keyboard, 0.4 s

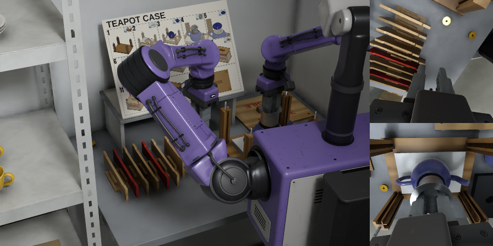R 270 972 1581, 0 100 0, 82 0 57, 22. L 51 921 1435, 0 100 0, 61 0 -79, 24. Base. Camera 1133, 0 54 84, 100 -1 0

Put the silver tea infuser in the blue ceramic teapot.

R> a3 f44 w1 z8
